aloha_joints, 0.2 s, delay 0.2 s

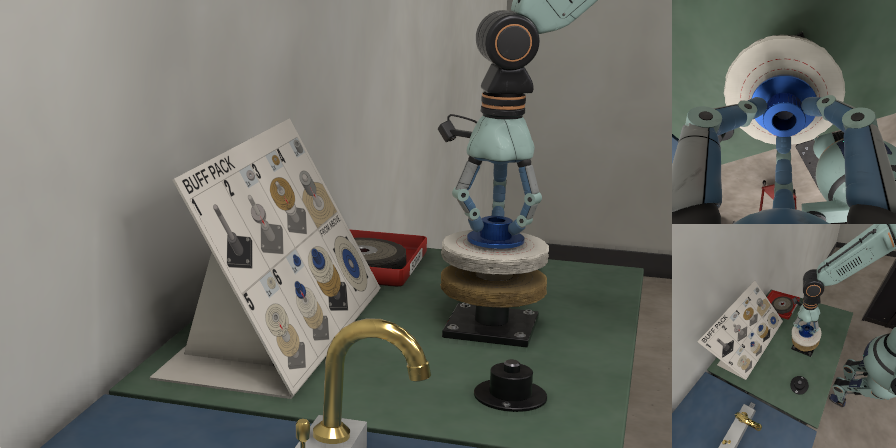R joints -30 12 113 -5 48 165, 366 210 160, 1 0 -100, -67 -74 -1, 41, tips 0 -28 146, 25 15 146, -25 14 146. Torso joints 284. Base. Camera -141 1644 580, 45 -85 -27, -88 -47 1
[-0.519, 0.215, 1.968, -0.088, 0.842, 2.877, 0.29, 0.000, -0.028, 0.146, 0.025, 0.015, 0.146, -0.025, 0.014, 0.146, 0.284, 0.000, 0.000, 0.000]

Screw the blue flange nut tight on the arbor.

[-0.519, 0.213, 1.968, -0.088, 0.841, 2.355, 0.44, 0.000, -0.039, 0.146, 0.034, 0.020, 0.146, -0.034, 0.020, 0.146, 0.284, 0.000, 0.000, 0.000]
